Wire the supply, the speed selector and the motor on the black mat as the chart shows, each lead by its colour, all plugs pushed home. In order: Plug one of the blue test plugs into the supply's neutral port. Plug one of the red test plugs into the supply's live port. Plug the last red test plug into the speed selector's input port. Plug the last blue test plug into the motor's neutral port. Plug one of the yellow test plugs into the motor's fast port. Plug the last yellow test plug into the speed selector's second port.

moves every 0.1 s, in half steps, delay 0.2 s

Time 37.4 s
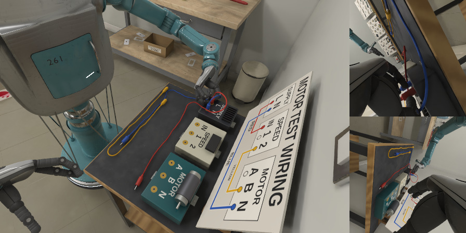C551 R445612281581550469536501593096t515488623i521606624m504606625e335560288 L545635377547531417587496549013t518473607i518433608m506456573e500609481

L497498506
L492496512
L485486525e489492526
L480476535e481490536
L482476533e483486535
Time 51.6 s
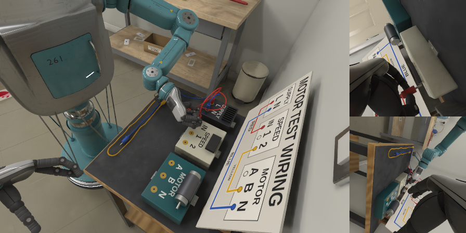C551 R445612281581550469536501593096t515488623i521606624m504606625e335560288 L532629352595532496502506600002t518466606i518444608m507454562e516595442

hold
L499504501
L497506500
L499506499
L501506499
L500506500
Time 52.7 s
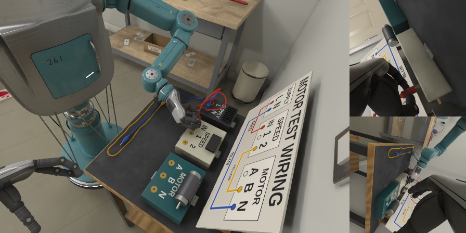C551 R445612281581550469536501593096t515488623i521606624m504606625e335560288 L531632352595532496502506600002t518466606i518444608m507454562e515596442

L500516500i502508495m500500501
L500520503t501491496i502509494
L501522501500500500500t501490495i502511493
L500524503t502488494i502512493
L500526503t503487494i503513492
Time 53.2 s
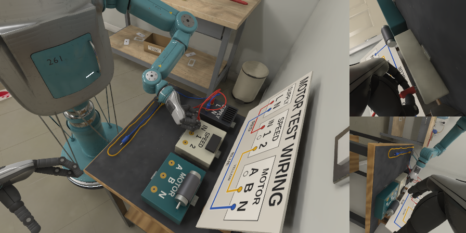C551 R445612281581550469536501593096t515488623i521606624m504606625e335560288 L532633352595531496502507600002t517465606i519443608m506454563e515597442

Lt504486493i503514491
hold
L499506501
L499498501
L499498501
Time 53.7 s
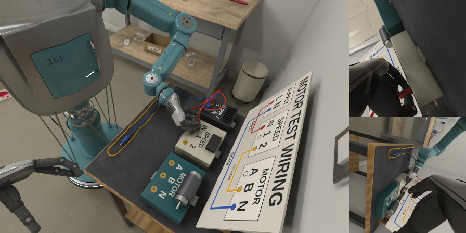C551 R445612281581550469536501593096t515488623i521606624m504606625e335560288 L532635352595531496502507600001t516465605i519444607m506454563e515598442

hold
hold
Lt501493497i501508496
Lt499500500i500501500
Lt500501500i500499500
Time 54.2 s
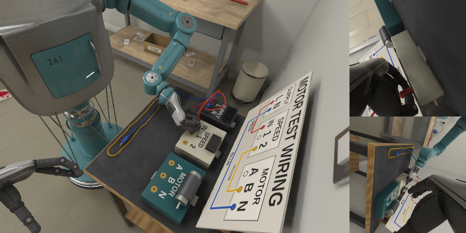C551 R445612281581550469536501593096t515488623i521606624m504606625e335560288 L532635352595532496502507600001t517465606i519444608m506454563e515598442

Lt500502500i500499499
Lt500502500i500499499
Lt500503499i500498499
Lt500506500i499493499m500501504
Lt500504501i499493500m500502507
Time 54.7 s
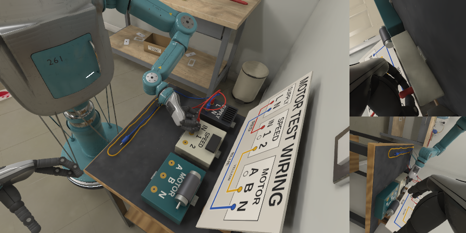C551 R445612281581550469536501593096t515488623i521606624m504606625e335560288 L532635352595532496502507600006t516468606i518440608m506454563e515598442

Lt501502501i500496501m500502507
Li500499500m500501507
L497498500t501499500
L493498498
L482492501m500500501
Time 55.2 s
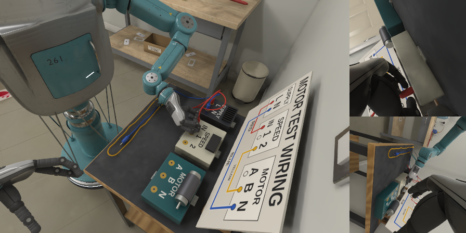C551 R445612281581550469536501593096t515488623i521606624m504606625e335560288 L531635352595531496502507600011t517471607i518435607m506457573e515598442

L467480503e502494490
L457470501495498507500m500500501
L449464498491494517500
L445464493486488529500
L444468489480484540500
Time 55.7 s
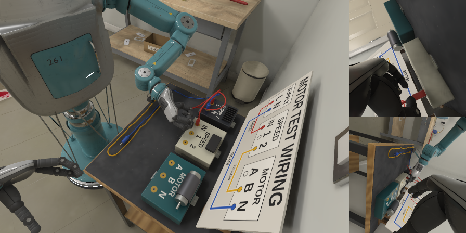C551 R445612281581550469536501593096t515488623i521606624m504606625e335560288 L522629352593537496500510599010t518471607i518434607m507457574e515597439

L445472488475482547500
L447470489475480550500e490510468
L447468486474480551500e489508467
L447468483474480551500
L448474485475482550500
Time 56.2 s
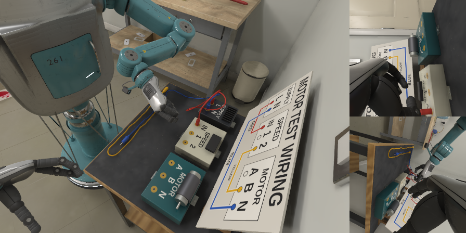C551 R445612281581550469536501593096t515488623i521606624m504606625e335560288 L505621348565576497473527592010t518471607i518434607m507457574e512600431

L450482486475482550500
L450494486474480551500
L448512488474480551500
L450526489474480548500e469548501
L451534491474482548500e468550513
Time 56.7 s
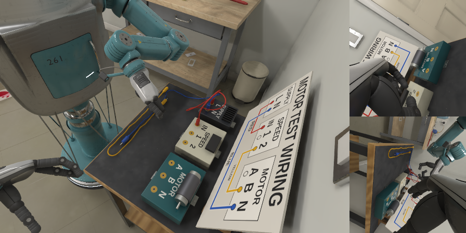C551 R445612281581550469536501593096t515488623i521606624m504606625e335560288 L489621344525596484443527578010t518471607i518434607m507457574e505609425

L449538492474482551500e462556521
L447542492474480551500e456560526
L447544489475480550500
L448542488474482548500
L455544490477484543500
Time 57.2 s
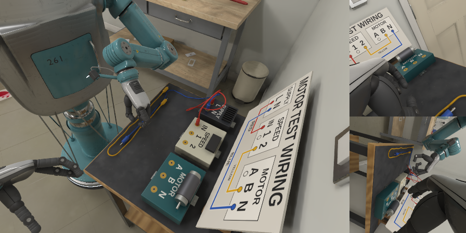C551 R445612281581550469536501593096t515488623i521606624m504606625e335560288 L475630341488593465422513562010t518471607i518434607m507457574e494624430

L468548494483488532500
L482546495489492521500
L493536498
L499522499
L500510500
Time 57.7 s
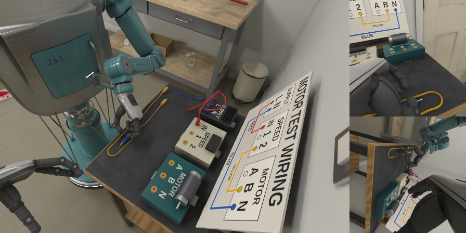C551 R445612281581550469536501593096t515488623i521606624m504606625e335560288 L467641339469581450415500553010t518471607i518434607m507457574e484634439

hold
hold
hold
L500508500
L500518500
L501526499e499502511
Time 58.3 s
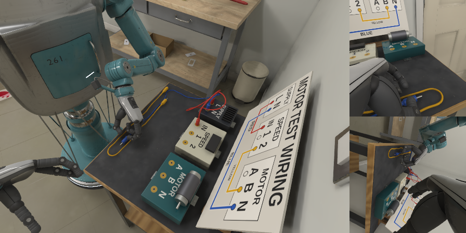C551 R445612281581550469536501593096t515488623i521606624m504606625e335560288 L467644339469581451415500553010t518471607i518434607m507457574e483634440

L501528499e501502510
L500524500e498502510
L500516500
L500508500
L500506500i500500501
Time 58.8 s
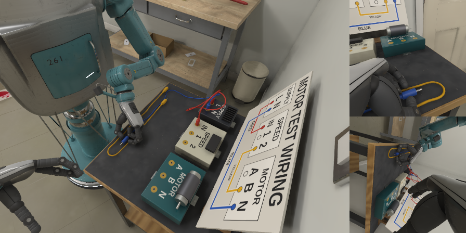C551 R445612281581550469536501593096t515488623i521606624m504606625e335560288 L467649339469581450415500553010t518471607i518435607m507457574e483634442

hold
hold
Lm499499500
Lt500496500i500504501
Lt500495500
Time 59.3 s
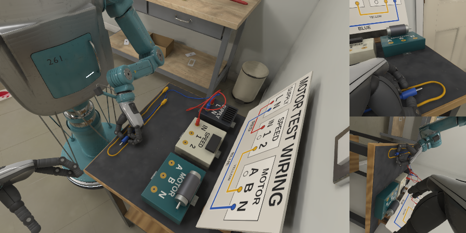C551 R445612281581550469536501593096t515488623i521606624m504606625e335560288 L467649339469581450415500553011t518471607i518435607m506457574e483634442

Li500500501
hold
Lm501500500
Lt499498499i499499500
Lt499498499
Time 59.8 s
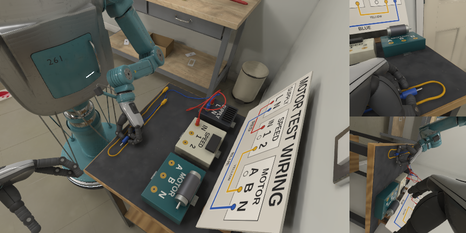C551 R445612281581550469536501593096t515488623i521606624m504606625e335560288 L467649339469581450415500553007t518467607i518435607m506456574e483634442

L499502499t500497500
L500496500
L501486501
L503478500
L500472500
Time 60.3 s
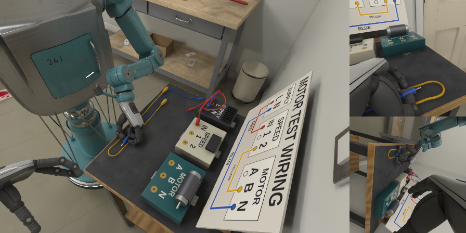C551 R445612281581550469536501593096t515488623i521606624m504606625e335560288 L467647339469581451415500553004t518464607i517435607m507456574e483634441

L499472501t500499500
L500476500t500500498i501504499
L500484500t500503500i500501500
Lt500499500i501504500
Li500504501
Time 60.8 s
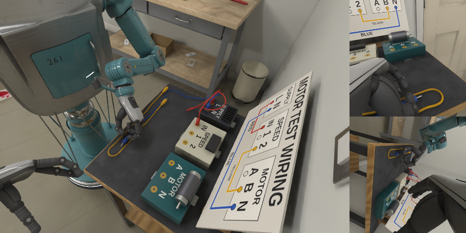C551 R445612281581550469536501593096t515488623i521606624m504606625e335560288 L467641339469581451415500553003t518464606i518437607m507456574e484633439

hold
Li500505500
Li501505500
Lt500504500i501505500
Li501505500
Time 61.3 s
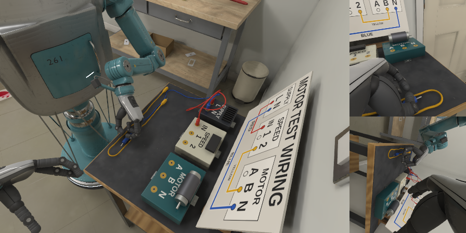C551 R445612281581550469536501593096t515488623i521606624m504606625e335560288 L467641339469581451415500553000t518463606i519444608m507456574e484633439

Li500505500
L501502499500498500500i500502500
L501508499500496500500t499503500i499495500
L501516499500494500500t500504500i499489500
L501522499500490500500t500504500i499488500
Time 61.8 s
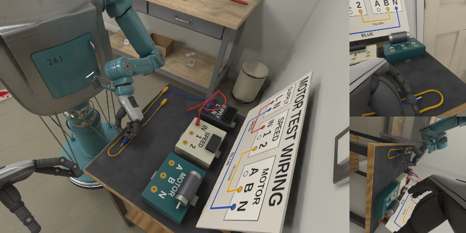C551 R445612281581550469536501593096t515488623i521606624m504606625e335560288 L467642339470581450414500552000t518467606i519447608m507456574e484634439

L500526500500492500500e491506505
L500528500
L501522499
L501516499500498500500
L501510499
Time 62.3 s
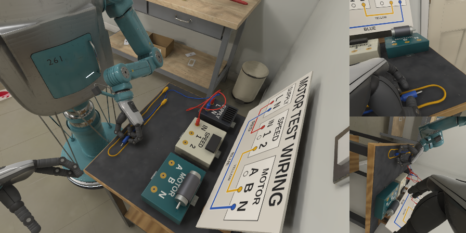C551 R445612281581550469536501593096t515488623i521606624m504606625e335560288 L468649338472581449412500547010t518471606i518435608m507456574e481635440

hold
hold
L500502500500500500500t500497501i500504500
Lt500495501i500505500
Li500505500
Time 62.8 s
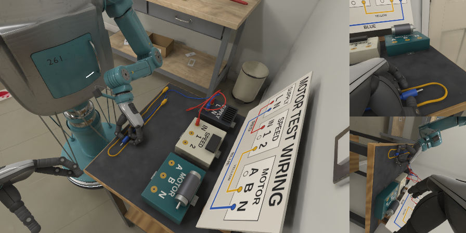C551 R445612281581550469536501593096t515488623i521606624m504606625e335560288 L468649338472581448412500547009t518470607i518437608m507456574e481635441

L501504499i501505500
Lt500502499i501505500
Lt499502499i500506500
Li500506499
Li500506499
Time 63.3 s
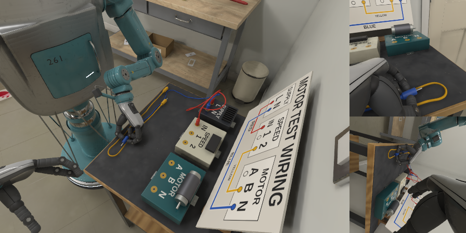C551 R445612281581550469536501593096t515488623i521606624m504606625e335560288 L468649338472581448412500547006t518470607i519443609m507456574e481635441

Li501506499
hold
Lt500496498i501504497
Lt500490496i502509494m500500497
Lt501484493i503514490
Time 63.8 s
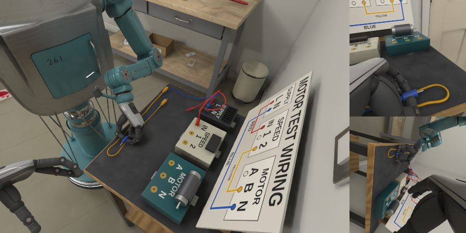C551 R445612281581550469536501593096t515488623i521606624m504606625e335560288 L468649338473581448412500547005t518471607i519446609m507456574e481635441

Lt501485493i503516489m500500497
Lt500486493m500500497
Lt500486493m500500497
Lm500500497
Lm500500497
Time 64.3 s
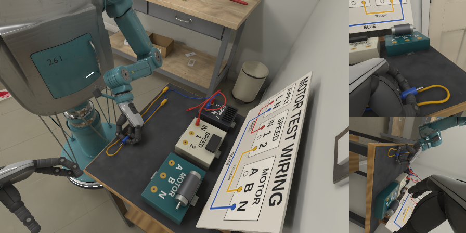C551 R445612281581550469536501593096t515488623i521606624m504606625e335560288 L468649338472581448412500547001t519467606i519445609m507456569e481636441

hold
Li504517489m500500497
hold
Lt501486492m500500497
hold
L500500500
L500496500
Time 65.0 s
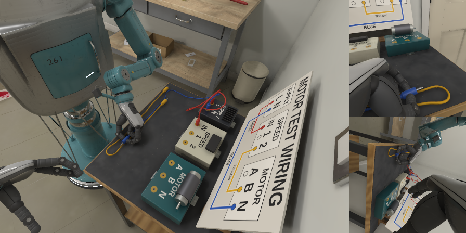C551 R445612281581550469536501593096t515488623i521606624m504606625e335560288 L468649338473581448412500547001t519466606i519445609m507456564e481636441

L500490500m500499500
L500480500t500490495i503513492m500499499
L501474499t499494497i502510495
L501470499
L499472499
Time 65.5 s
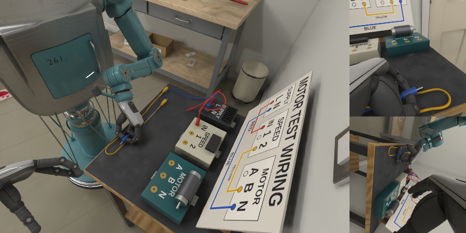C551 R445612281581550469536501593096t515488623i521606624m504606625e335560288 L468646338473581448412500547002t519466606i519445609m507455562e481635439

L499480501
L499488501
hold
hold
hold
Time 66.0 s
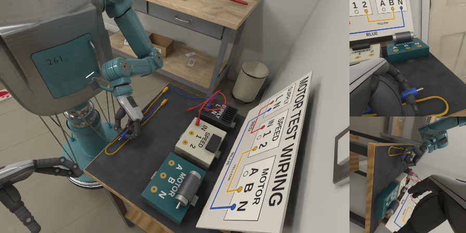C551 R445612281581550469536501593096t515488623i521606624m504606625e335560288 L468641338473581448412500547002t518467607i519445610m507455562e482634437

L500488500502504493500e513490491
L500474500505510485500
L499452496513516472500
L501436489517522463500
L507430478517524457500t501493496i502512493m500500501
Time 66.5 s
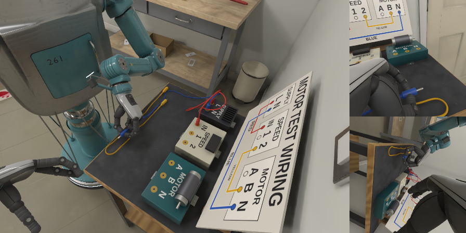C551 R445612281581550469536501593096t515488623i521606624m504606625e335560288 L468637339477585452414506551002t518467607i519445610m507455562e486631432

L514436465518526454500t501494496i502511493
L522440456519526453500e536428427
L523444451519526453500e534424434
L524446449519528453500
L522446450519528456500
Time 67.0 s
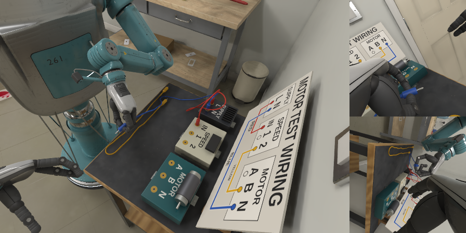C551 R445612281581550469536501593096t515488623i521606624m504606625e335560288 L472620331506595469436527572002t519467607i520445610m507455563e495614412

L522448450519526456500
L525454450518526454500t500492496i502512493
L528472450516528453500t500491495i502514491
L532490449518528454500t500489494i503515491
L532506449518526454500t501488493i504516489
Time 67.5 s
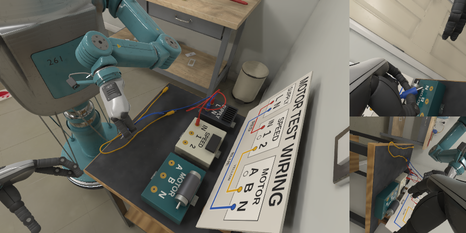C551 R445612281581550469536501593096t515488623i521606624m504606625e335560288 L480606317541589480471534589002t519467607i518445610m507455563e498596401

L528514450518526454500t501486492i504517488e501466486
L526520452518528454500i504518488e499470487
L526520452518528454500e496476487
L525526453516526455500e494484487
L525534456515524460500
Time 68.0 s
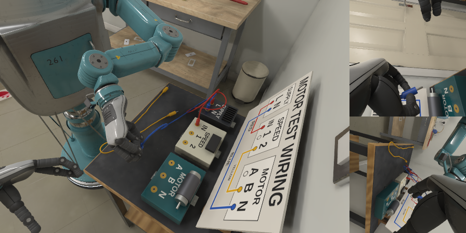C551 R445612281581550469536501593096t515488623i521606624m504606625e335560288 L490608302574564479510520598001t519466606i519445610m507455563e498587396

L523556466511520471500
L519574477508514482500
L513576491503506492500
L509566498500502497500
L503544500t500487493i504516489
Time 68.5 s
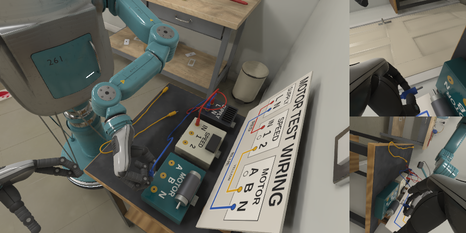C551 R445612281581550469536501593096t515488623i521606624m504606625e335560288 L496621294584547473527506596001t519466606i518445610m507455563e495591395

L500526500t500492496i503512492m500500499
L499512501t499494497i502510494
hold
hold
hold
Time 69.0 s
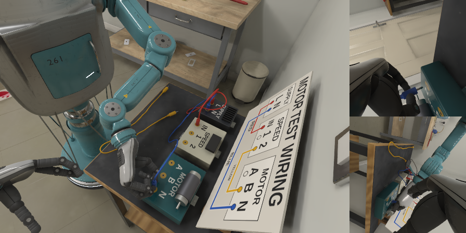C551 R445612281581550469536501593096t515488623i521606624m504606625e335560288 L497629294584547473528506596002t519467607i518445610m507455562e494595395

L499504499
L499506499
L500508500
L500506500
L500506500
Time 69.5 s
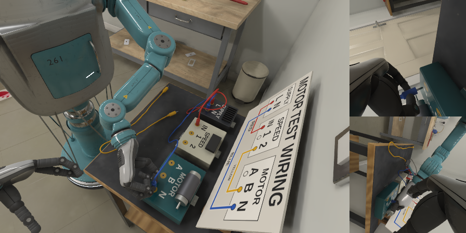C551 R445612281581550469536501593096t515488623i521606624m504606625e335560288 L496630294584547473528506596002t519467607i518445610m507455562e493595395

L499506501e499496499
L500508500
L500506500
L500506500
hold
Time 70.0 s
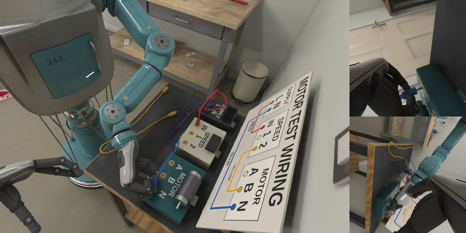C551 R445612281581550469536501593096t515488623i521606624m504606625e335560288 L496632294584547473528506596002t518467607i518445610m507455562e493595395

Lt501492496i503512492m500500501
Lt501491495i503514491
L500502500t501489494i503516490
L500508500t501487493i504517489
L499516499t501486492i504518487
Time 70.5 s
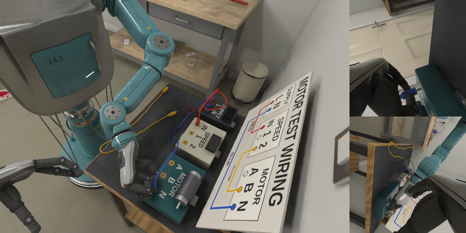C551 R445612281581550469536501593096t515488623i521606624m504606625e335560288 L496632294584547473528506596002t518466606i519445610m507455563e493595395

L500522500
L500522500
L500526500t503486492i504518488
L500528500
hold
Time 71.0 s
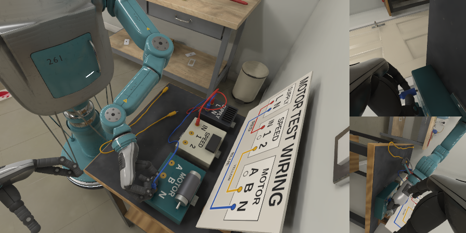C551 R445612281581550469536501593096t515488623i521606624m504606625e335560288 L496635294584547473528506596001t517466606i519445609m507455563e491597395

L500520500
L500512500
L500504500
hold
hold
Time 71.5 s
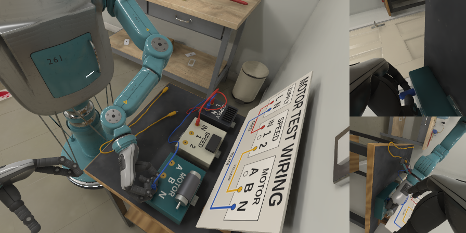C551 R445612281581550469536501593096t515488623i521606624m504606625e335560288 L496635294584547473528506596001t516466606i519445609m507455563e492597395

hold
Ri499500500m500493500 L499506499
Ri497500500m500467494
Ri495500500m501445473
Ri495500500m502449457
Rm501472461
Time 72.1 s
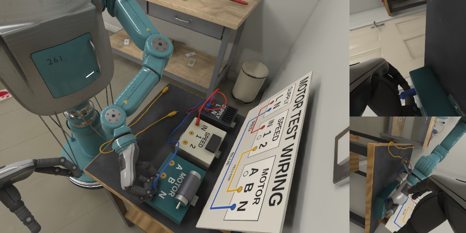C551 R445612281581550469536501593092t515488623i519606624m504584623e335560288 L496635294584547473528506596001t517466606i519445609m507455563e491597395

hold
Rm501497492
Rm500499494 Lt502486492
Rm500500495
hold
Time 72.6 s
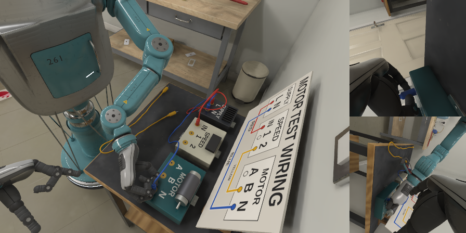C551 R445612281581550469536501593072t515488623i515605624m506543578e335560288 L496635294584547473528506596001t517466606i519445609m507455563e491597395

hold
hold
hold
hold
hold
hold
hold
hold
hold
hold
hold
hold
hold
hold
hold
hold
hold
hold
hold
hold
hold
hold
hold
hold
hold
hold
hold
hold
hold
hold
hold
hold
hold
hold
hold
hold
hold
hold
hold
hold
hold
hold
hold
hold
hold
hold
hold
hold
hold
hold
hold
hold
hold
hold
hold
hold
hold
hold
hold
hold
hold
Lt502486491
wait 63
Lt501486491
hold
hold
hold
Rt500504501i500491502 Lt501490495i503512493
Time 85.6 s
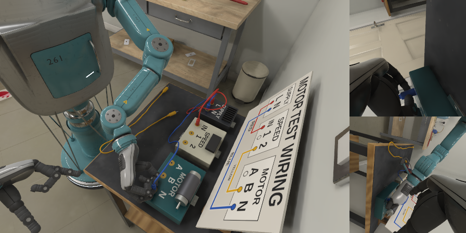C551 R445612281581550469536501593072t515488623i515605624m506544574e335560288 L496635294584547473528506596001t515466606i519445609m507455563e491597395

Rt500509502i500485502 Lt500498499i500503499
Rt500511501i500484497 Lt500501500i500499500
Rt500512500i500488493 Lt500502500
Rt500510496i500490485 Lt500502499i500499499
Rt500510491i501490486 Lt501503499i500498499
Rt500512483i501490490 Lt501506500i499491499m500501503
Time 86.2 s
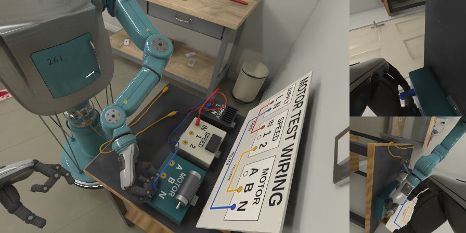C551 R445612281581550469536501593042t516505623i515581614m506544574e335560288 L496636293584547473528506596005t515469606i518443610m507455563e491597395

Rt500510486i501490496 L500500500t501508500i499490499m500501507
Rt501511490i501491499 Lt501506501i499493499m500502507
Rt501510497i501495500 Lt501501500m499500506
Rt501510499i500495500 Lt501497500m499500505
Rt500502499i500498499 Lt501496500
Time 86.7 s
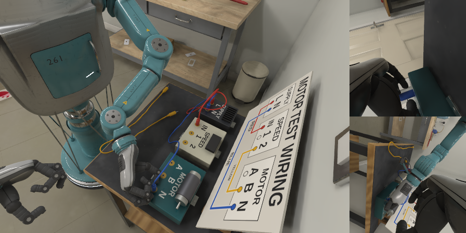C551 R445612281581550469536501593019t517522607i517569608m506544574e335560288 L496636293584547473528506596016t516476606i517433608m506457571e491597395

Rt500495500i500499500 Lm500500502
Rt500499500i500498500 Li500501500
Rt500503500 Lm500500501
hold
Rt501505500 Lm500500502
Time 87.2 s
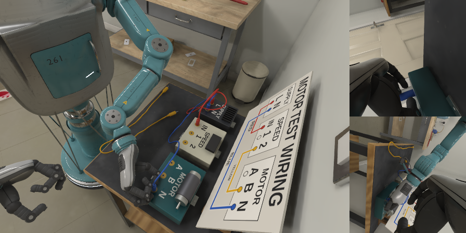C551 R445612281581550469536501593016t517523607i517566608m506544574e335560288 L496636293584547473528506596012t517472607i517434608m506457573e491597395

Rt501503499i501496499
Rt500499500i500499500
Rt500500499i500499500 Lm500499501
Rt500501500i500501500 L500500500
Ri500501500 L497498503
L490490507
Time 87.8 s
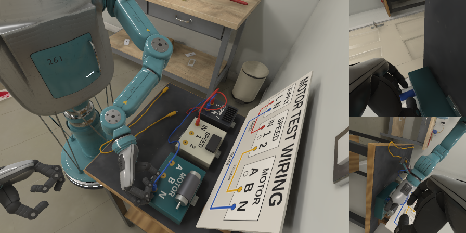C551 R445612281581550469536501593012t517527606i518564608m506544574e335560288 L496636294584547473528506596012t517472606i517434608m506456575e491597395

L477478510m500500499
L468464516501502501500
L466446528503510503500e532468514
L474430546507520505500
L488418570512532508500
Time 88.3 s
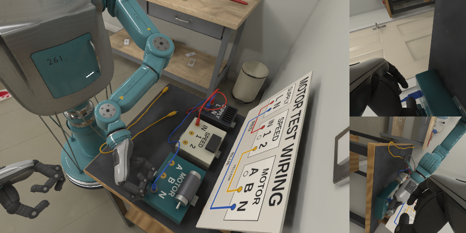C551 R445612281581550469536501593011t517528606i518565608m506544574e335560288 L491630297583548472529506595012t517472606i517434608m506456574e495594397

R503500506503502500500 L499412591512542510500
R509502522508506503500 L508418601512544510500
R518502546517512506500 L518430606512540510500e567422620
R532502576531522510500 L533448610511532509500e553428638
R544506601540530515500 L547464617511528509500
